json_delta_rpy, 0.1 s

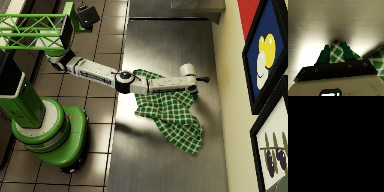R 1050 -38 930, 26 5 -97, 20 -98 0, 42. Camera 870 -967 2339, -7 54 -84, 100 6 -5

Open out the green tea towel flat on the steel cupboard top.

{"arm": {"position": {"x": -0.2, "y": 0.8, "z": -3.6}, "rotation": {"roll": 0.1, "pitch": 0.2, "yaw": 0.0}, "grip": 0.37}}
